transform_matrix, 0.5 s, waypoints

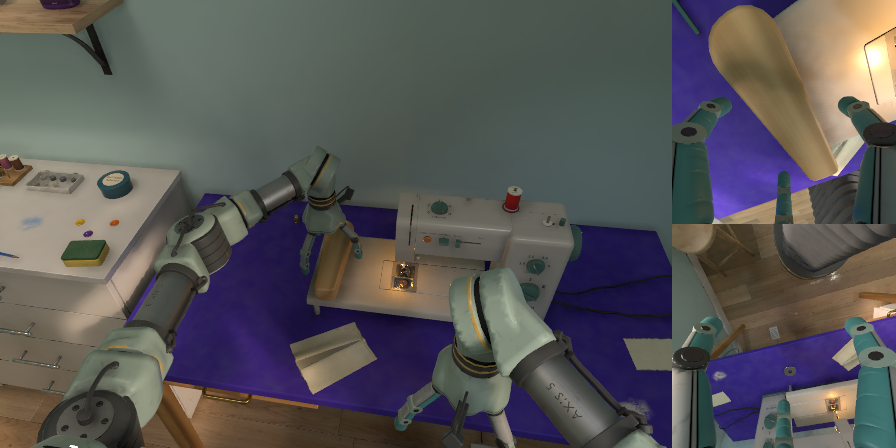R 453 23 1035, 0 0 -100, 0 100 0, 142, tips 0 -82 147, 71 41 147, -71 41 147. L 556 534 872, 0 0 -100, 71 -70 0, 130, tips 0 74 147, 63 -36 147, -63 -36 147. Camera 172 -145 1675, 38 63 -68, 83 -56 -5
right matrix: -1.000 0.001 -0.002 0.453 0.001 1.000 -0.001 0.023 0.002 -0.001 -1.000 1.035; gripper: 0.142; thumb: 0.000 -0.082 0.147; index: 0.071 0.041 0.147; middle: -0.071 0.041 0.147
left matrix: 0.705 0.709 0.001 0.556 0.709 -0.705 -0.001 0.534 0.000 0.002 -1.000 0.872; gripper: 0.130; thumb: 0.000 0.074 0.147; index: 0.063 -0.036 0.147; middle: -0.063 -0.036 0.147

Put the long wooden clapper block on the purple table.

right matrix: -1.000 0.001 -0.001 0.452 0.001 1.000 0.000 0.023 0.001 0.000 -1.000 1.035
left matrix: 0.704 0.710 0.005 0.564 0.710 -0.704 0.003 0.542 0.006 0.002 -1.000 0.842; gripper: 0.111; thumb: 0.000 0.065 0.148; index: 0.051 -0.029 0.149; middle: -0.051 -0.029 0.149
